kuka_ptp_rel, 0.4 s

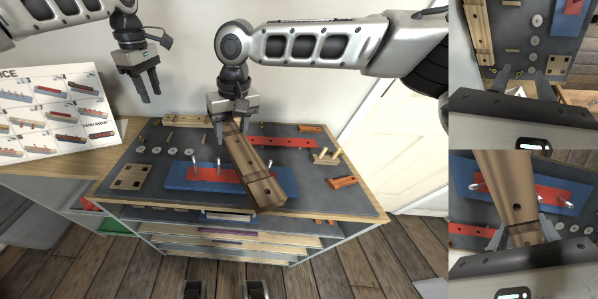R joints 106 17 -97 92 105 -87 54, 431 -19 160, 0 0 -100, -33 95 0, 56. L joints 112 29 -105 62 108 -95 -74, 558 219 219, 0 0 -100, -97 26 0, 48. Torso joints 406. Base. Head 0 45. Camera 122 0 421, 71 0 -71, 0 -100 0

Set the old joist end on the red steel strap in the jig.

R: PTP_REL {A1 -1.50, A2 -5.34, A3 2.91, A4 -2.32, A5 -0.92, A6 -1.83, A7 -25.74}
R: GRIP(45.8)
L: PTP_REL {A1 -0.08, A2 0.02, A3 -0.02, A4 0.07, A5 -0.03, A6 0.09, A7 0.03}
SET_torso({t1 0.9})
